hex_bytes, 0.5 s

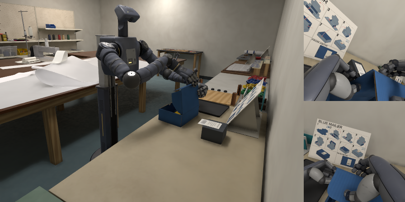R 267 313 1240, 39 89 24, 79 -19 -59, 47, tips 17 15 124, 21 78 125, 4 78 125, -12 78 122, -28 81 109. L 324 373 1257, -51 18 -84, -85 1 52, 0, tips 14 -30 124, 22 -44 123, 3 -47 126, -12 -54 120, -27 -52 109. Base. Camera 1347, 1 34 94, 100 -3 0

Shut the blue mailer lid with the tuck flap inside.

7F07FE8267F77FF800B3E80788B7FD8007778007FF77380280077580080177D800800800800800800800FFF80F7C57D97FB8267ED7FC8197F07FF80C8017F87F4812800800800
